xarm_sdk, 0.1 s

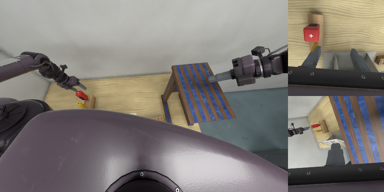R 424 -206 568, 0 71 -71, 0 -71 -71, 0. L 331 555 302, 6 -16 -99, 33 -93 17, 68. Base. Camera 114 17 911, 42 11 -90, 25 -97 0
right.set_servo_cartesian([424.4, -205.9, 568.3, -135.0, 0.0, 0.2])
right.set_gripper_position(0)
left.set_servo_cartesian([330.9, 555.3, 301.8, 170.4, -0.2, 19.6])
left.set_gripper_position(525)
base.move(0.0, 0.0, 0.0)

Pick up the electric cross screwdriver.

right.set_servo_cartesian([424.3, -206.0, 568.2, -135.0, 0.0, 0.2])
right.set_gripper_position(1)
left.set_servo_cartesian([326.9, 605.9, 281.9, 178.1, 0.0, 19.1])
base.move(0.0, 0.1, 0.0)
